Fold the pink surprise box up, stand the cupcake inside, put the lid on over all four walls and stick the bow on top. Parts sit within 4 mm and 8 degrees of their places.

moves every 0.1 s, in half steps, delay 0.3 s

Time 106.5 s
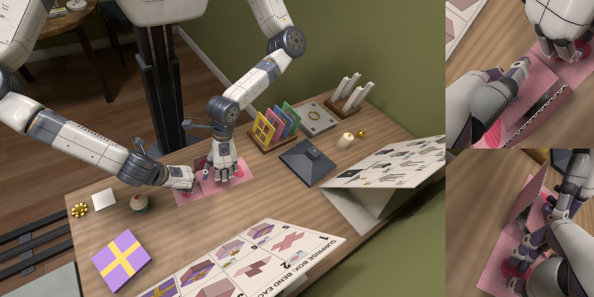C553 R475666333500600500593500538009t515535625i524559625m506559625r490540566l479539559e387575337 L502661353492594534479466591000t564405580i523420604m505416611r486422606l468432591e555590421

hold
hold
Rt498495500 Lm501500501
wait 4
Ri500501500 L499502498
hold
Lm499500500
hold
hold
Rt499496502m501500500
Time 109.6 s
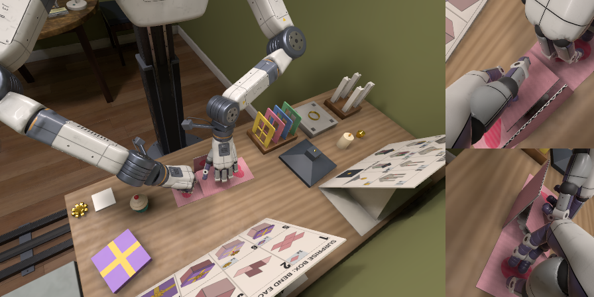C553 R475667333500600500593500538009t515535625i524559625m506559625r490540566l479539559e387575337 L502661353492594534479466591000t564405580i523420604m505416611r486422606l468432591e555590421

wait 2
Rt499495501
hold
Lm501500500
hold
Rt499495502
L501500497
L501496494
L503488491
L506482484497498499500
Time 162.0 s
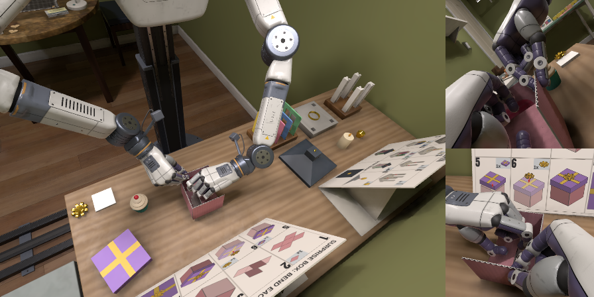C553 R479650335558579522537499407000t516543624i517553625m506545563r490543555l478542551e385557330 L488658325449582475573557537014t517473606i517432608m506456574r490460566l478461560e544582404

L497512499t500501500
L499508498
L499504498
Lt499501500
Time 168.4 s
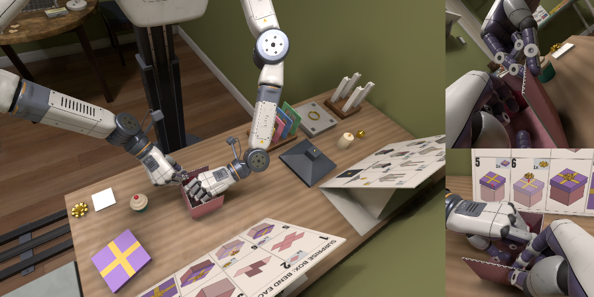C553 R478650335558579522537499407000t515543624i517553625m506545563r490543555l478542551e385557330 L487663324451584476575555537014t517474606i517432608m506456574r490460566l478461560e538584402

L512470504
L517466508499500503500t500499500
L519464511
Rt505527486i505475487 L525464512501500497500
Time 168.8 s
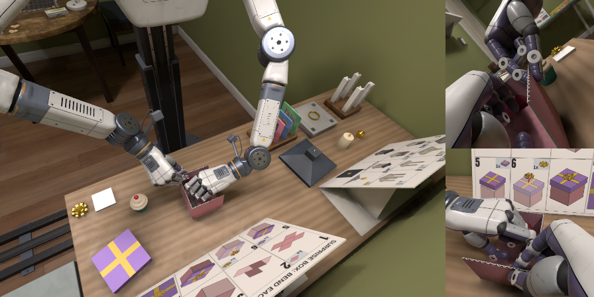C553 R478650335558579522537499407000t515543624i517553625m506545563r490543555l478542551e385557330 L487660325450583476575555537016t517476606i517432608m506456574r490460566l478461560e541583403

L528466513503500493500
L530474514507500488500
L530480514509500485500
L530482514511500481500
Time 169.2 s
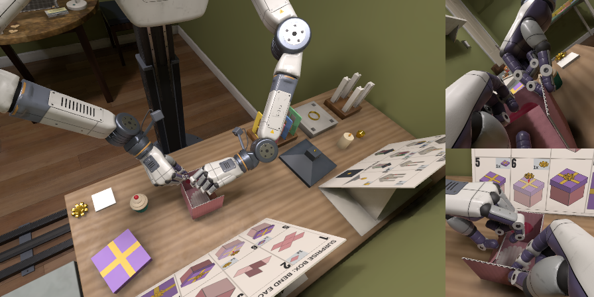C553 R478650335558579522537499407000t515543624i517553625m506545563r490543555l478542551e385557330 L491653327451584476575555537015t517475606i517432608m506456574r490460566l478461560e551577405

L529480515512500478500
L526478514512500475500
L524476511513500472500
L520472508513502472500
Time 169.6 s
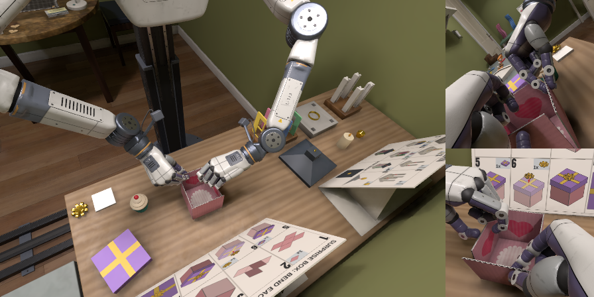C553 R478650335558579522537499407000t515543624i516553625m506545563r490543555l478542551e385557330 L498649330461590481580544541015t517475606i517432608m506456574r490460566l478461560e558568406

L516468506514500474500
L517464508511496481500e501428487
L519458511507492488500
L530446524506488491500
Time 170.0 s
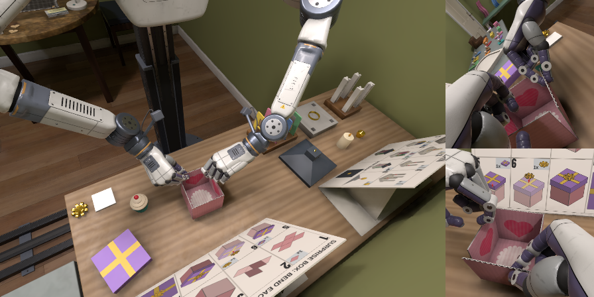C553 R478650335558579522537499407000t515543624i516553625m506545563r490543555l478542551e385557330 L503644332477597489587525543015t517475606i517432608m506456574r490460566l478461560e561553402

L537434535508484490500
L551428548508480487500
L560428554510478486500
L562436555510480486500
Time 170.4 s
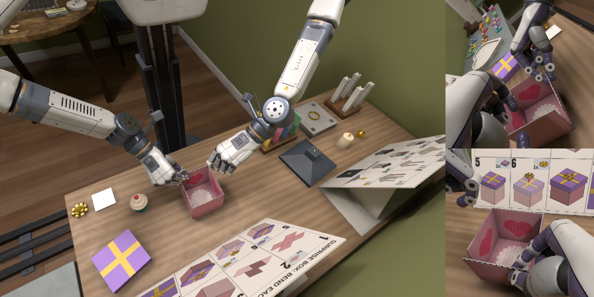C553 R478650335558579522537499407000t515543624i516553625m506545563r490543555l478542551e385557330 L508635336487599493585515550015t517475606i517432608m506456574r490460566l478461560e563539401

L557450546508484490500
L544468538507488493500e513448534
L533480529506490494500
L515492516e508488516
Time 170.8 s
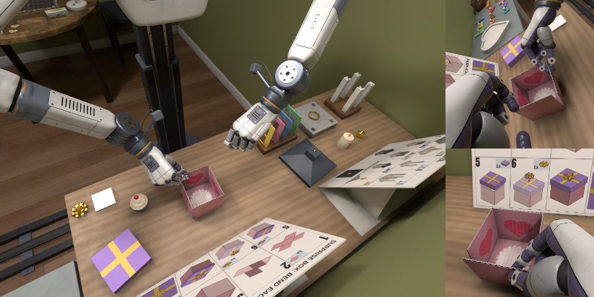C553 R478650335558579522538499407000t515543624i516553625m506545563r490543555l478542551e385557330 L519622346496600497578505562015t517475606i517432608m506456574r490460566l478461560e568517408

hold
L500502500
hold
hold
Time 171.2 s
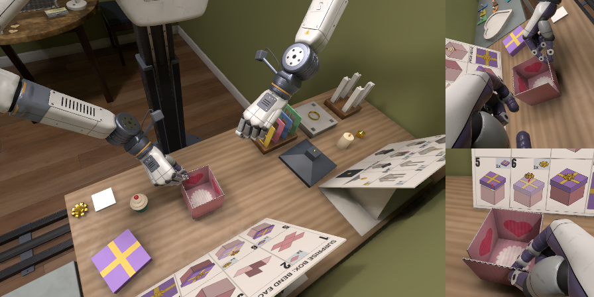C553 R478650335558579522537499407000t515543624i516553625m506545563r490543555l478542551e385557330 L525618352500600500575500566015t517475606i517432608m506456574r490460566l478461560e570510414

hold
R506498501 L509498506
R509496503 L520496516
R514494507500498500500 L536494529500498500500e530500542
R518494510500496500500 L549492542500496500500e542504561
R523496513500494500500 L560490551500496500500e552510579
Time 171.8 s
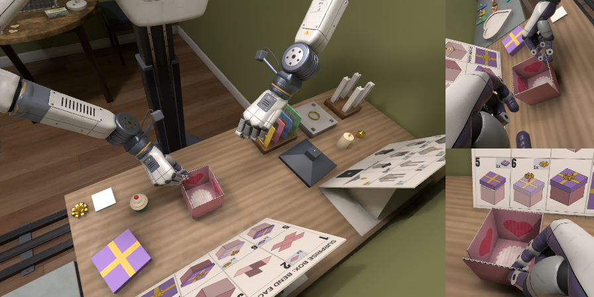C553 R479650335558579522537499407000t515543624i516553625m506545563r490543555l478542551e385557330 L525618352500600500575500566015t517475606i517432608m506456574r490460566l478461560e571510414

R529498515500494500500 L566492557500496500500
R532500515500494500500 L569494558500496500500e546516592
R534500516500494500500t504526487 L568494556500496500500
R534500516500494500500 L562496550500496500500e533520586
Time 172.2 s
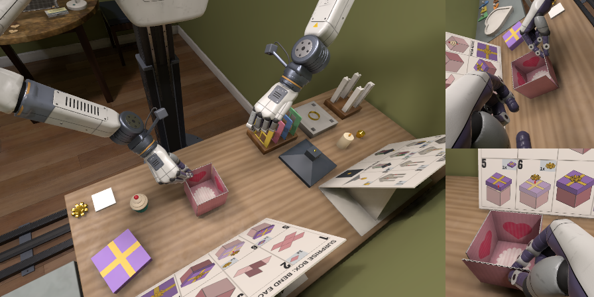C553 R482649336557579524540499408000t515543624i516553625m506545563r490543555l478542551e388556329 L534616359500600500574500568015t517475606i517432608m506456574r490460566l478461560e578511425

R535498517500494500500 L554500546502496499500
R533500517500494500500 L541502537
R529500519500494500500 L526500526
R523502516500496500500 L513500513
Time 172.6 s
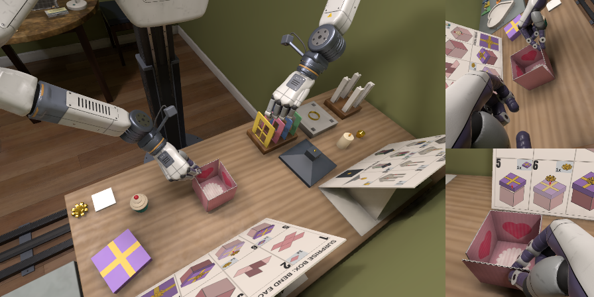C553 R488649340556579526543499410000t515543624i516553625m506545563r490543555l478542551e394557328 L547615370500600499572501570015t517475606i517432608m506456574r490460566l478461560e586513443

R520504513500496500500 L503502505
R515506509
R512506507
hold
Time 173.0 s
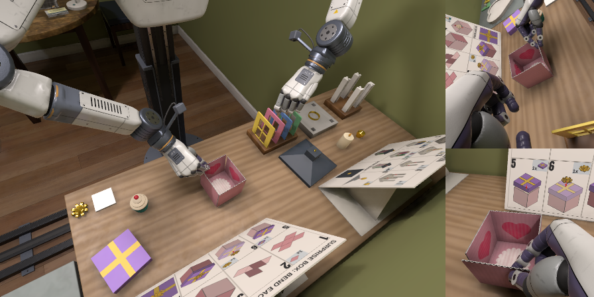C553 R494649343555579528547499412000t515543624i516553625m506545563r490543555l478542551e400558327 L553615376500600500571500571015t517475606i517432608m506456574r490460566l478461560e588515451

hold
hold
Rt502514495i502487495
Rt499500500i500499500
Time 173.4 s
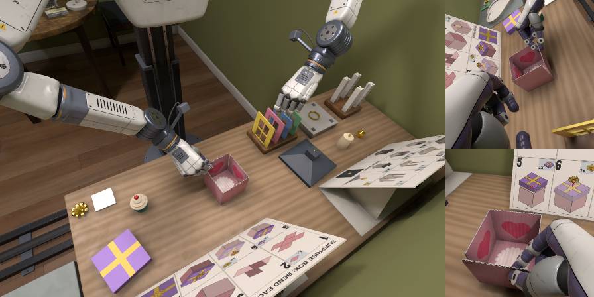C553 R496650345555579529548499412000t515543624i516553625m506545563r490543555l478542551e402559327 L553616376500600500571500570015t517475606i517432608m506456574r490460566l478461560e588515451

Rt500498500i500502500
Rt500496500i499504500
Rt501488500i499511500m500500502r500499502l500499501
Rt501474499i499525499m500500504r500498506l501497503
Rt500468500i499532500m500500505r500499504l500499504
Rt500475500i500523500m500497505r500498504l501499503
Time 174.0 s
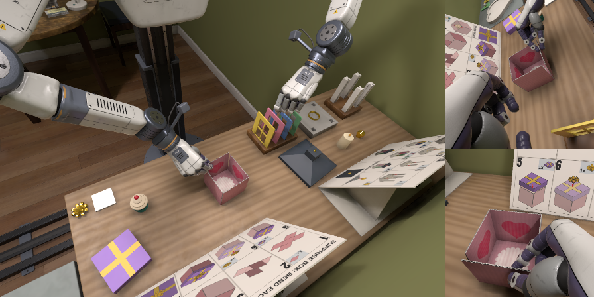C553 R496650345555579529548499412000t515540624i516556625m506545563r490543555l478542551e402560327 L553616376500600500571500570015t517475606i517432608m506456574r490460566l478461560e588515451

Rm500499507r500499505l501499505
Ri500502500
Rt500499500r500501503l500500504
Rr500500502
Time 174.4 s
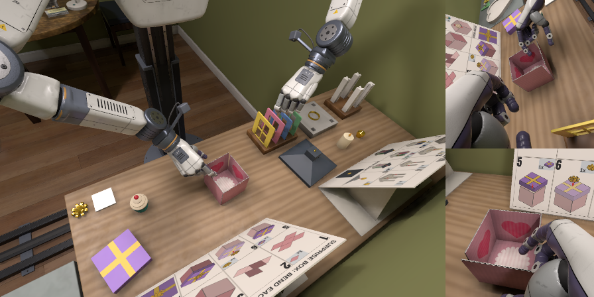C553 R496650345555579529548499412043t515508624i515588625m506544569r490541561l478540554e402560327 L553616376500600500571500570015t517475606i517432608m506456574r490460566l478461560e588515451

R500492500l500500501
R499480498
R492464496
R485452491500498500500
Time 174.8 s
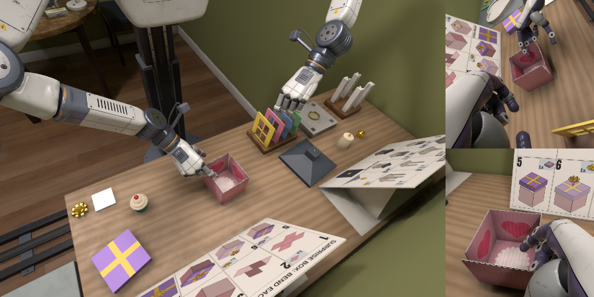C553 R496650345555579529548499412048t515504624i515590625m506544574r490540566l479539559e402560327 L553616376500600500571500570015t517475606i517432608m506456574r490460566l478461560e588515451

R473446484501498497500
R456446474503496493500
R440456463506494491500
R431466457505494489500
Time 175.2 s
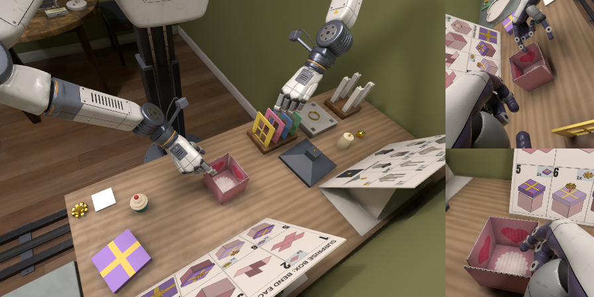C553 R495644344555579529548499412048t515504624i515590625m506544574r490540566l479539560e400555326 L553616376500600500571500570015t517475606i517432608m506456574r490460566l478461560e588515451

R430478460505494489500 L500500500500498500500
R439488466504496492500 L500500500
R454494473503496493500
R466496481504498495500
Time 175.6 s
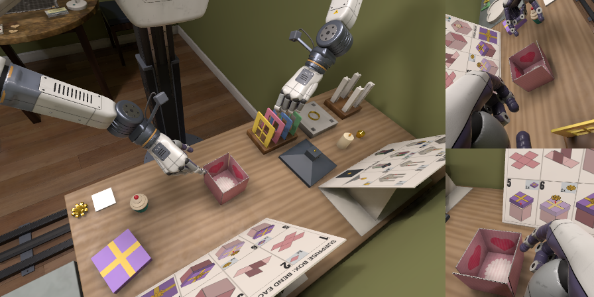C553 R485635338558575532550498414048t515504624i515590625m506544574r490540566l479539560e383548329 L553616376500600500571500571015t517475606i517432608m506456574r490460566l478461560e588516451

R478500488502498496500
R488500493
hold
hold
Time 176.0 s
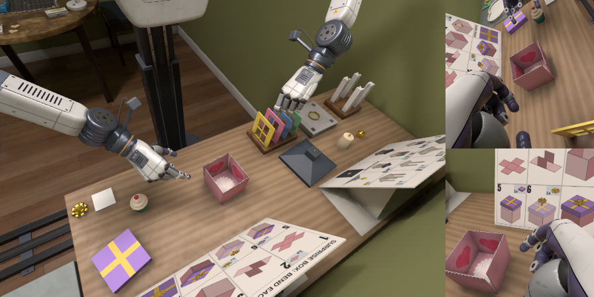C553 R475633332560571536553498415048t515504624i515590625m506544574r490540566l479539560e369549335 L553616376500600500570500571015t517475606i517432608m506456574r490460566l478461560e589516451

hold
hold
R502498503497496499500
R504494509496490498500
R506492513493484497500
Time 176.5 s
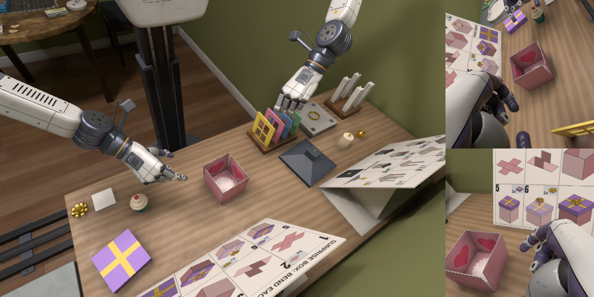C553 R474633332561571536553498415048t515504624i515590625m506544574r490540566l479539560e367550337 L553616376500600500570500571015t517475606i517432608m506456574r490460566l478461560e589516451

R505490516489478498500
R502492518484472498500
R495494518479466502500
R484502513476464506500
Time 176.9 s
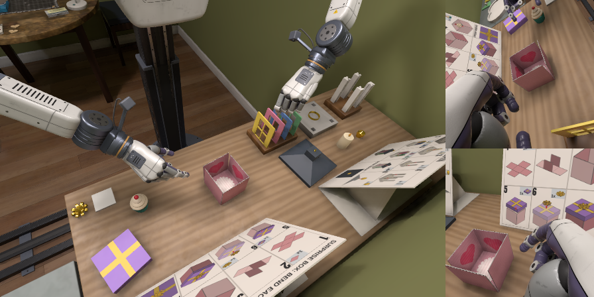C553 R474632333559571538559494420048t515504624i515590625m506544574r490540566l479539560e366551337 L553616376500600500570500571015t517475606i517432608m506456574r490460566l478461560e589516451

R475508502472466511500e478516521
R463518491469468518500e475518524
R451524477465472523500e473516528
R442528466464476529500e473514525
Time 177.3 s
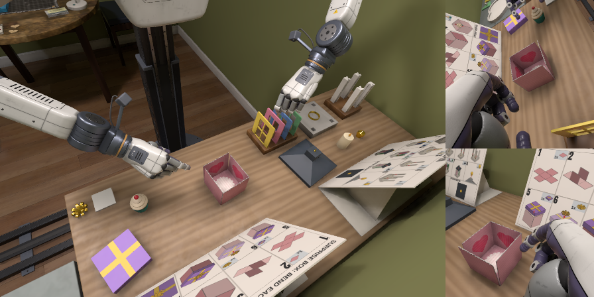C553 R472632336548578540576485437048t515504624i515590625m506544574r490540566l479539560e363554340 L553616376500600500570500571015t517475606i517432608m506456574r490460566l478461560e589516451

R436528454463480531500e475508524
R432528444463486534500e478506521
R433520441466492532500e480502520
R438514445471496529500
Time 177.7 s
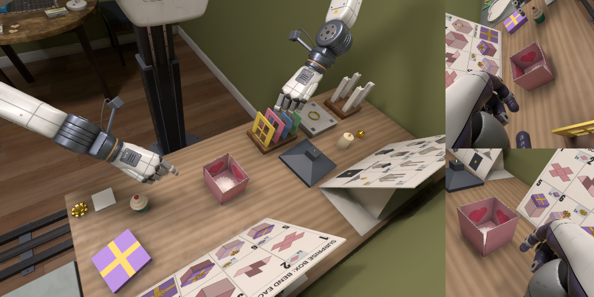C553 R462637331527592527588487455048t515504624i515590625m506544574r490540566l479539560e357557345 L553616376500600500570500571015t517475606i517432608m506456574r490460566l478461560e589515451

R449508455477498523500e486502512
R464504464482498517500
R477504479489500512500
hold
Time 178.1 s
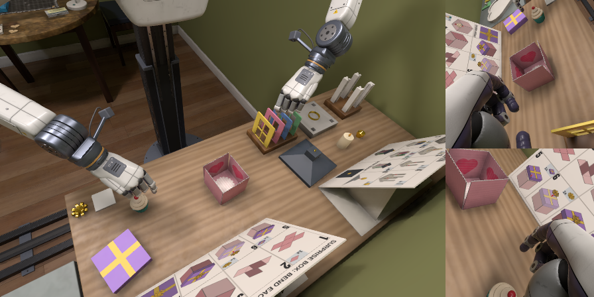C553 R448641319507600507592496462048t515504624i515590625m506544574r490540566l479539560e353558349 L553616376500600500570500571015t517475606i517432608m506456574r490460566l478461560e589515451

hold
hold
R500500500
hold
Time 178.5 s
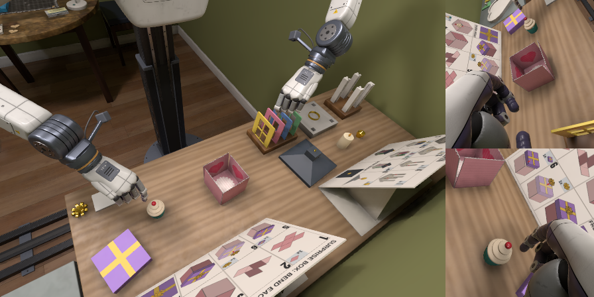C553 R444642315500600500593500462048t515504624i515590625m506544574r490540566l479539560e352558350 L553616376500600500570500571015t517475606i517432608m506456574r490460566l478461560e589515451

R503500498
R511498498499498498500
R522500493
R528502489499498498500
R536506486499498498500
R539512486
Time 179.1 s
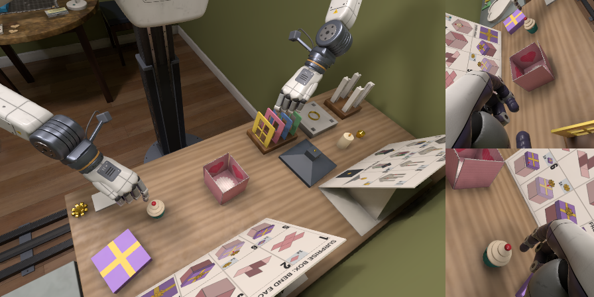C553 R445641315500600500593500463048t515504624i515590625m506544574r490540566l479539560e353558350 L553616376500600500570500571015t517475606i517432608m506456574r490460566l478461560e589516451

R537520488496498498500
R531528489
R522536493498498497500
R517542496499498498500
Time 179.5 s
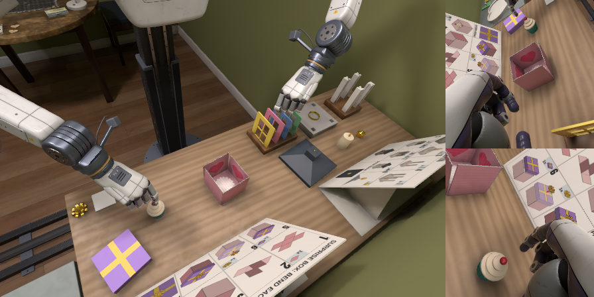C553 R452643312501600499593499464048t515504624i515590625m506544574r490540566l479539560e357562347 L553616376500600500570500571015t517475606i517432608m506456574r490460566l478461560e589515451

R509546499
R506546501
R502544503
R499540503
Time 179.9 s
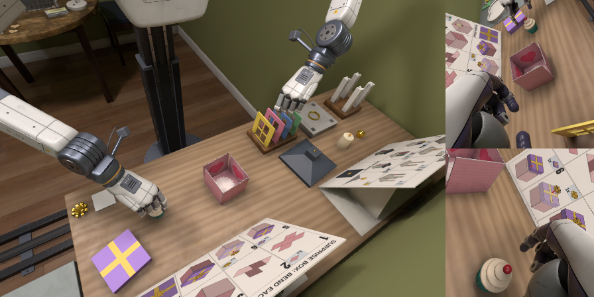C553 R456650311502600498594497465048t515504624i515590625m506544574r490540566l479539560e362567345 L553616376500600500570500571015t517475606i517432608m506456574r490460566l478461560e588515451

R499532503
R500522500
R501512502
hold
